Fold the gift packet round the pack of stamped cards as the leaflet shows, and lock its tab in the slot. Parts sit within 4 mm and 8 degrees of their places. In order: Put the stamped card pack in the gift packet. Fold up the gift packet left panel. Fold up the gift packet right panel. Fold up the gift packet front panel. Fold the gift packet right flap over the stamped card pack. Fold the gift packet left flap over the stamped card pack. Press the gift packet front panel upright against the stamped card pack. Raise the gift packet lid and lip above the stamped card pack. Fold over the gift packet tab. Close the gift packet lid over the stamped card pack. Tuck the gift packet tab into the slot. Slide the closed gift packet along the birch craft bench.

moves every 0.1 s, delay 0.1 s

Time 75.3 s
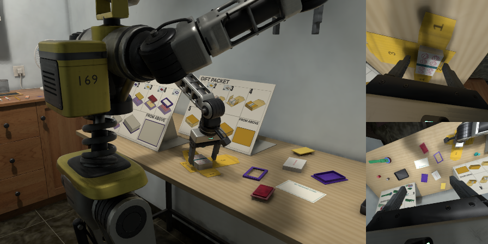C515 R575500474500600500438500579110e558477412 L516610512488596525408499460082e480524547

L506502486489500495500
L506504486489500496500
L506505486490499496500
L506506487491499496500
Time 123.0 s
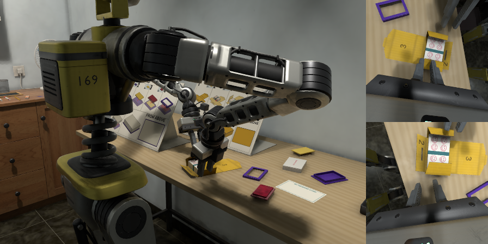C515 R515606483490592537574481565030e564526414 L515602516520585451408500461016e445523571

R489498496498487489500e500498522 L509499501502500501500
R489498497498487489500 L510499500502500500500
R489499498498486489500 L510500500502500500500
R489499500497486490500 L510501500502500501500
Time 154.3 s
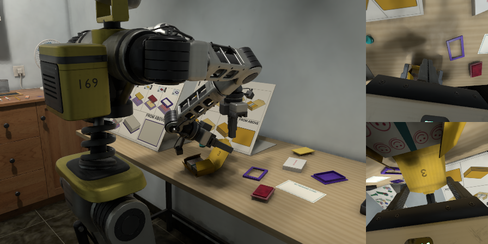C515 R535595514579550534460500592096e540521470 L542589517500600500540499408001e483502544

L498503499
L498502500
L498501500
L497501499
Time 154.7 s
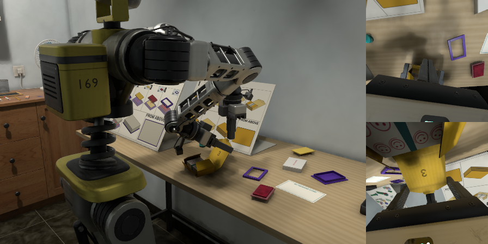C515 R535595514579550534460500592096e540521470 L541590517500600500540500408001e483502544

L497500498
L497500498
L497500499
L496500499
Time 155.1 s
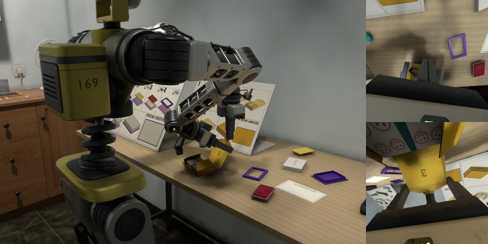C515 R535595514579550534460500592096e540521470 L540590516500600500540500408001e482502544

L496500498e499495500
L496500498
L496501498
hold
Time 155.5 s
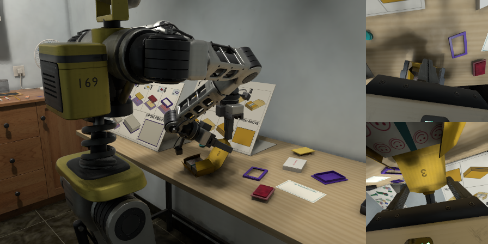C515 R534595514579550535460500592096e540521470 L538590516501600500540500408001e482500545

L497501499
L496501498
hold
hold
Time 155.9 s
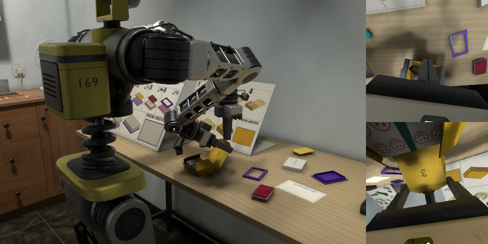C515 R534595514579550534460500592096e540521470 L537590515500600500540500408001e482500545

L499500500
hold
hold
hold
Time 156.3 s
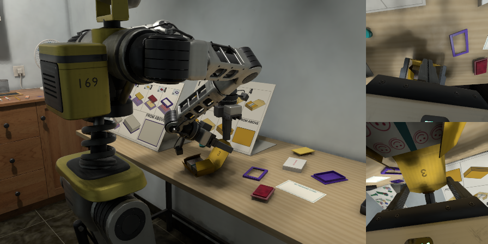C515 R535595514579550534460500592096e540521470 L537590515500600500540500408001e482500545

L500501500
hold
L500502500
L499502500
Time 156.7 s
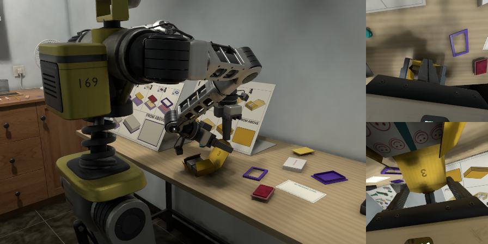C515 R535595514579550534460500592096e540521470 L537590515500600500540500408001e482500545

hold
L499501500
L500502500
hold
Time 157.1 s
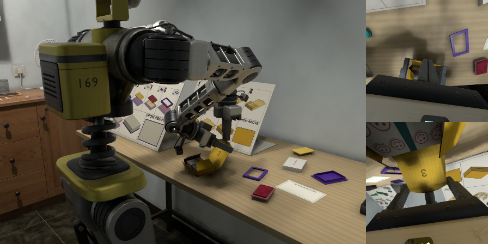C515 R535595514579550534460500592096e540521470 L537591515500600500540500408001e482500545

hold
L500500500
hold
hold
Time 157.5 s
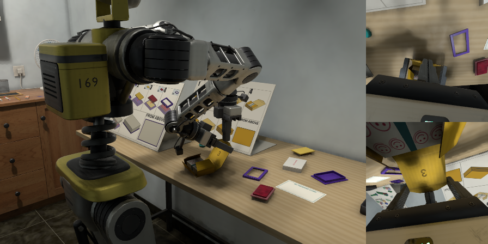C515 R535595514579550534460500592096e540521470 L537591515500600500540500408001e482500545

R500500500
hold
hold
hold
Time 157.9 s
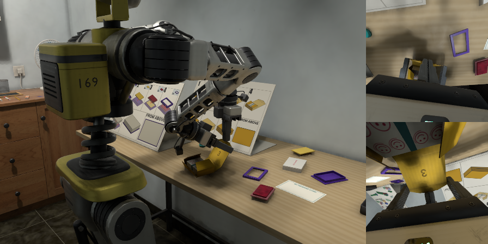C515 R535595514579550534460500592096e540521470 L537591515500600500540500408001e482500545

hold
hold
L501497500
L502495500
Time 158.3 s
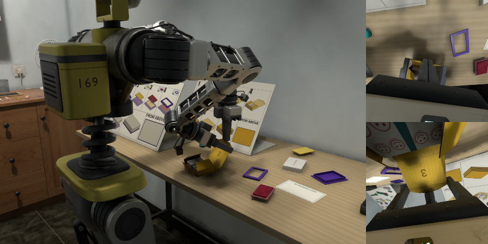C515 R535595514579550534460500592096e540521470 L537591515500600500540500408001e482500545

L504494501499499500500
L506496502
L508497503
L508498503
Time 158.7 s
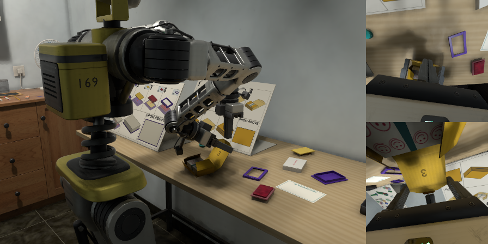C515 R535595514579550534460500592096e540521470 L539588516500600499541499409001e482500545

L508498504
L507499503
hold
hold
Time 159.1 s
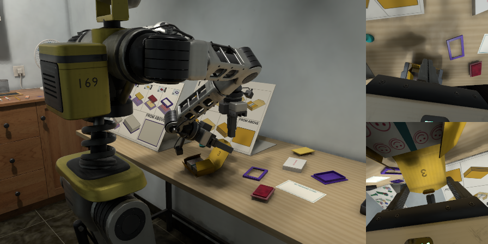C515 R535595514579550534460500592096e540521470 L542588517500600499541499409001e483501544

hold
L498500500501501498500
L495500499501501497500
L493500498502500496500
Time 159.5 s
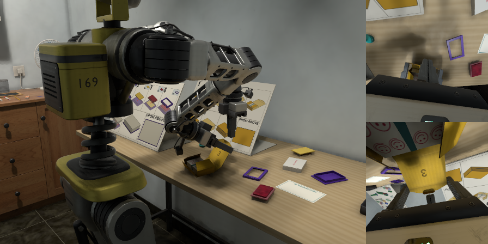C515 R535595514579550534460500592096e540521470 L541588517502600500540499408001e482500545

L493501497502500496500
L493501497502500495500
L493502497502500495500
L494503498
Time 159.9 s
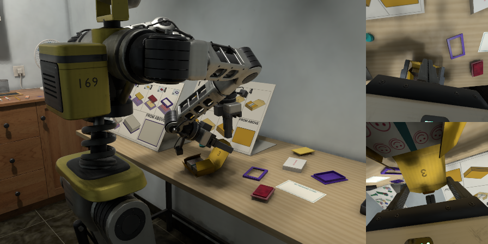C515 R535595514579550534460500592096e540521470 L538588515509600503540499408001e480496546

L496503498501500499500
L498503499
hold
hold
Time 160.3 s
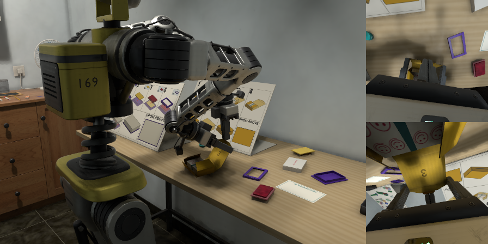C515 R535595514579550534460500592096e540521470 L537589515510599504540500408001e480496546

hold
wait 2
L499501500499500500500
hold
L500502500
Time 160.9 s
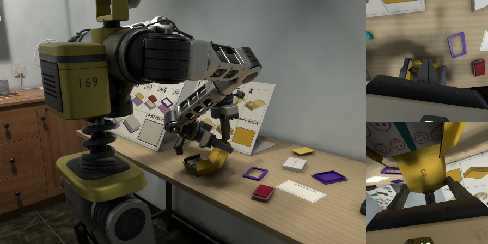C515 R535595514579550534460500592096e540521470 L537590515510599503540499408001e480496546

hold
hold
L500501500
L500502500
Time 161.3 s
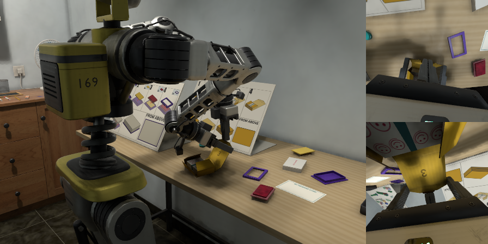C515 R535596514579550534460500592096e540521470 L537590515510599503540499408001e480497546

hold
L501502500
hold
L500502500
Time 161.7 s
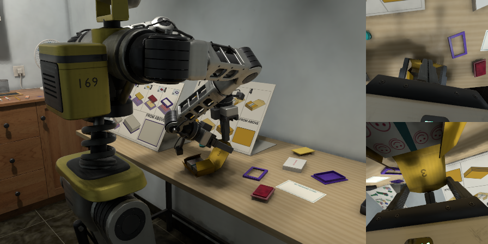C515 R535596514579550534460500592096e540521470 L537591515510599503540499408001e480497546

hold
hold
L500501500
hold
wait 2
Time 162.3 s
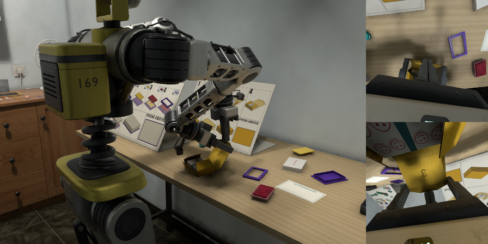C515 R535596514579550534460500592096e540521470 L537591515510599503540499408001e480497546

hold
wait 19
L501498501500500501500
L503495502500500502500
L506494503500500503500
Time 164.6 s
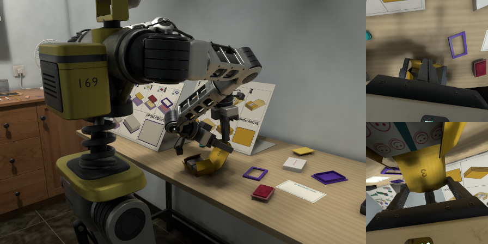C515 R535595514579550534460500592096e540521470 L537590515509600504540500408001e481497546

L508496503499500504500
L510498504498500504500
L510499505498500504500
L509499504498500503500
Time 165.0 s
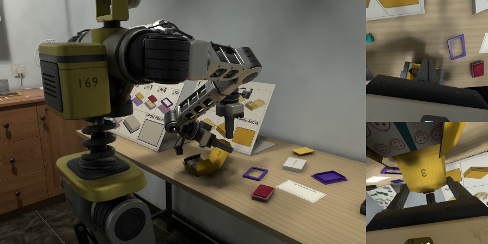C515 R535595514579550534460500592096e540521470 L540589517503600502540500408001e482499545

L508499503499500503500
hold
hold
hold
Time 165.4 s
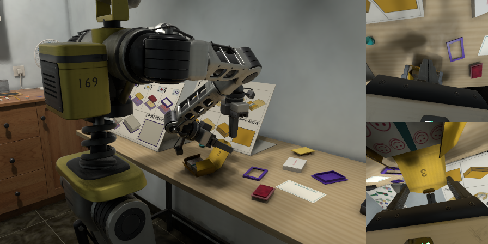C515 R535595514579550534460500592096e540521470 L543589518500600500540500408001e483502543

L499503500
L498506500499500500500
L497508499
L497508498
L496508497
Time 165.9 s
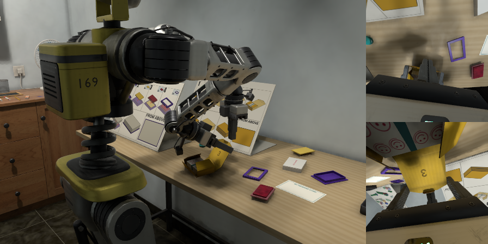C515 R535595514579550534460500592096e540521470 L542591518500600500540500408001e483504544

L496508498
L496507499
L496505498
L497503499
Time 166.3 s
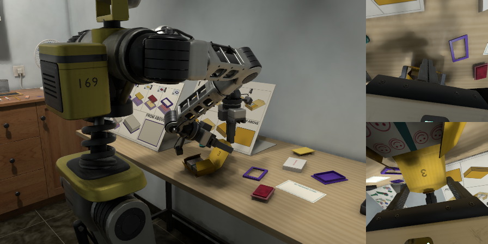C515 R535595514579550534460500592096e540521470 L541594517500600500540500408001e483505544

hold
hold
hold
R500500500500500500514
hold
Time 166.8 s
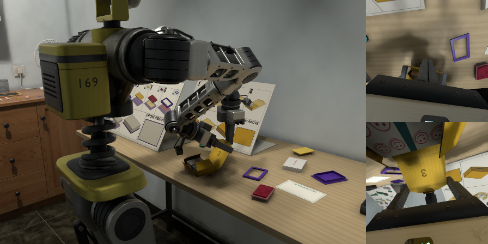C515 R535595514579550534460500592096e540521470 L540595517500600500540500408001e483505544

hold
hold
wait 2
R496499498500500501500
R491498496
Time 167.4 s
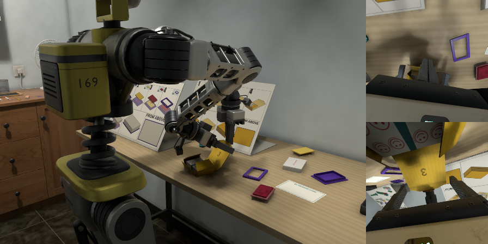C515 R535595514579550534460500592110e540521470 L540595517500600500540500408001e483505544

R488497495499500501500
R486497495499500502500
R486496494499500502500
R485497493499500502497
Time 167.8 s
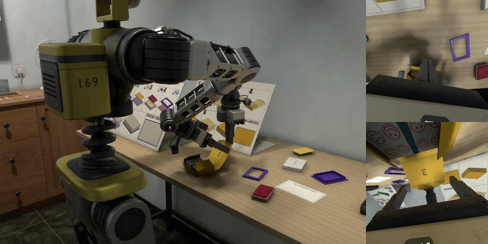C515 R529594512578552534460500592110e539521471 L540595517500600500540500408001e483505544

R484498493499500503500
R483499492499500503500
R483501492498500504497
R483503492498500504500
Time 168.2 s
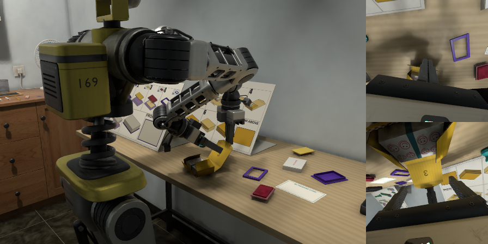C515 R522593509576556533460500592104e537522472 L540595517500600500540500408001e483505544

R483505493498500504497
R484506494498500504500
R486507494499500504497
R488508494499500503500
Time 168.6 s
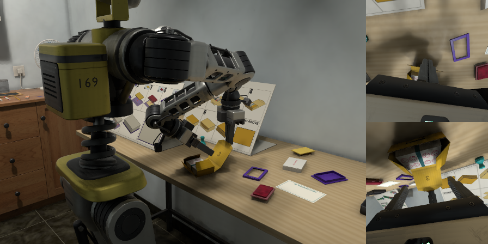C515 R516595506572562532460500592098e536525473 L540595517500600500540500408001e483505544

R490508495499500502497
R492507496499500502500
R495505498499500501497
R498502499
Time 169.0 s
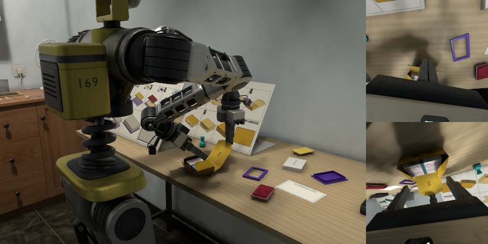C515 R512598504570564531460500592092e534527473 L540595517500600500540500408001e483505544

R500500500500500500497
hold
R500500500500500500497
R500500500
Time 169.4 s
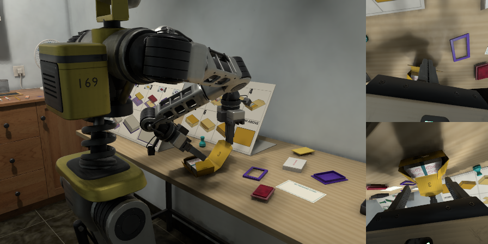C515 R511599504570564531460500592086e534527473 L540595517500600500540500408001e483505544

R500500500500500500497
hold
R500500500500500500497
hold
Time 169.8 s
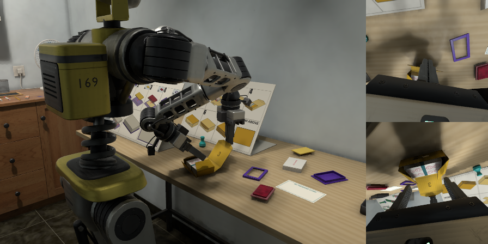C515 R511599504570564531460500592083e534527473 L540595517500600500540500408001e483505544

R500500500500500500497
hold
R500500500500500500497
hold
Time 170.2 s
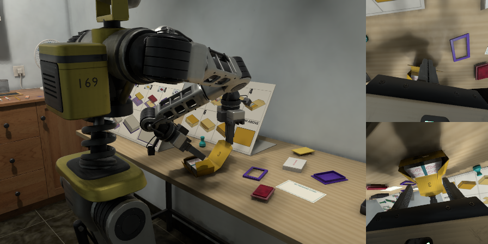C515 R511599504570564531460500592074e534527473 L540595517500600500540500408001e483505544

R500501500500500500497
R499502501
R497504501500501500497
R498505501
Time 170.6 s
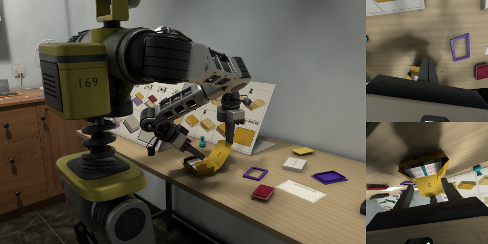C515 R511599504570564531460500592068e533528474 L540595517500600500540500408001e483505544

R499506500500501500497
R500505500
R500505500500500500497
R501504500
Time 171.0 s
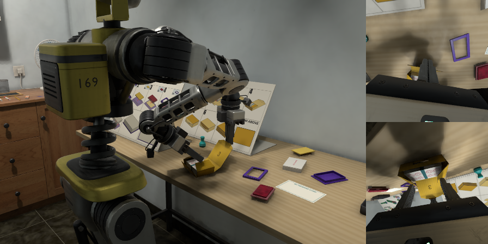C515 R511601504571564530461500592062e532529474 L540595517500600500540500408001e483505544

R500504500500500500497
R500505500
R500505500500500500497
R500504500
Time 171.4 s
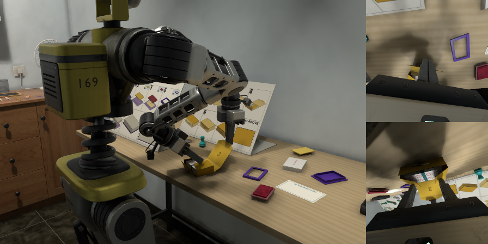C515 R511603504571564530461500592056e532531474 L540595517500600500540500408001e483505544

R500503500500500500497
R500503500
R500503500500500500497
hold
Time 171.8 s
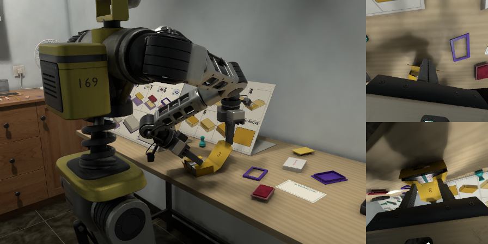C515 R511605504571564530461500592053e532531474 L540595517500600500540500408001e483505544

R500500500500499500497
hold
hold
hold
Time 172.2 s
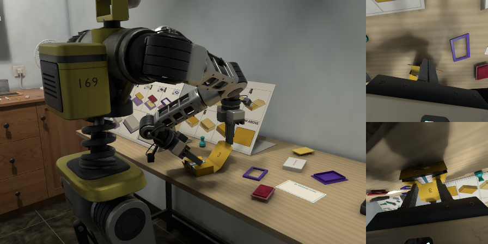C515 R511605504570564530460500592047e531531474 L540595517500600500540500408001e483505544

hold
R500501500
hold
R500502500
R500502500
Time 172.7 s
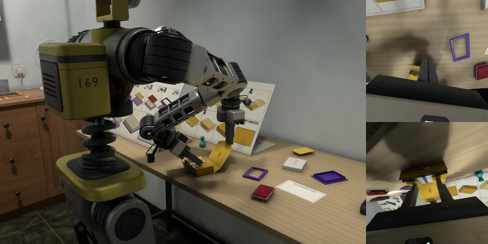C515 R511605504571564530460500592047e531531474 L540595517500600500540500408001e483505544

R500502500
R500502500
hold
R500502500
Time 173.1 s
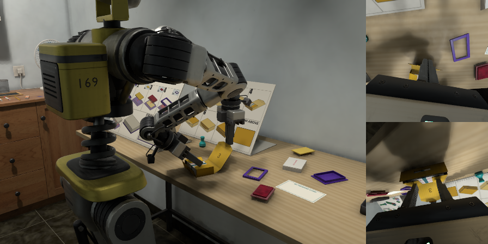C515 R511606504571564530460500592047e531532474 L540595517500600500540500408001e483505544

hold
hold
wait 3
L498501498
L496502497
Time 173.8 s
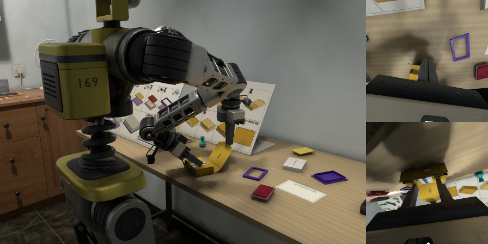C515 R511606504571564530460500592047e531532474 L540595516500600500540500408001e483505544

R500502500 L494502497500501499500
L493502497
L492501496
L492501496
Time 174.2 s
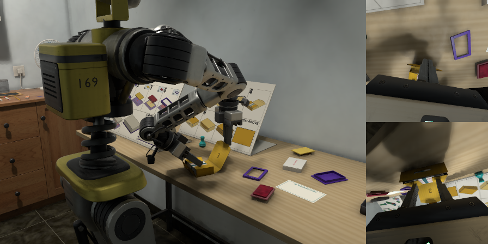C515 R511606504571564530460500592047e531532474 L538595515501600500539499408001e482504545

L492501496
L492500497
L491500496
L490500496
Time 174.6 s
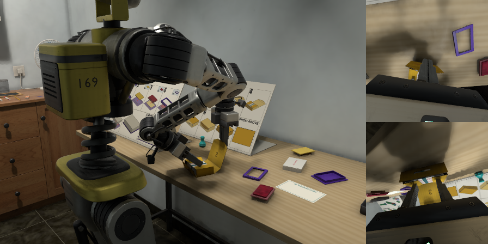C515 R511606504571564530460500592047e531532474 L534595513501600500539499408001e481502546

L490500495
L490500496
L490500496
L490501496e499493500
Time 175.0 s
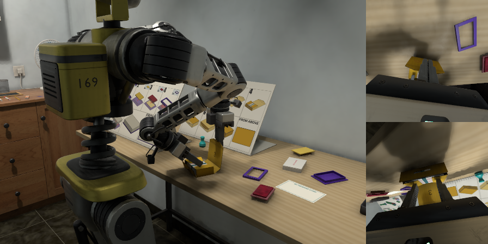C515 R511606504571564530460500592047e531532474 L529595511501600500539499408001e480500547

L490501496
L489501495
L490502495
L490502496
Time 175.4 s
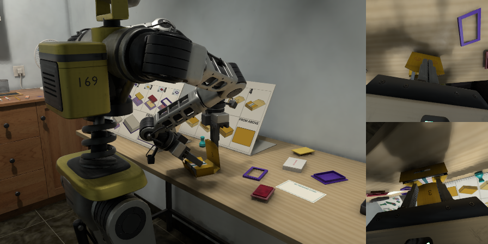C515 R511606504571564531460500592047e531532474 L525596509501600500539499408001e480498547

L490502496
L490502496
L491503496
L492503496
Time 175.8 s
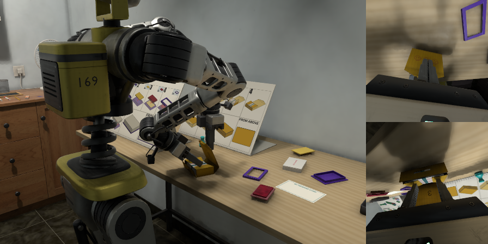C515 R511606504571564531460500592047e531532474 L521597508501600500539499408001e480497547

L492504497
L493504497
L494505498
L494505498
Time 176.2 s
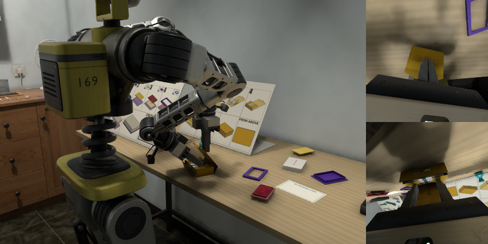C515 R511606504571564531460500592047e531532474 L518598506501600500539499408001e480497547

L494505498
L495504498
hold
hold
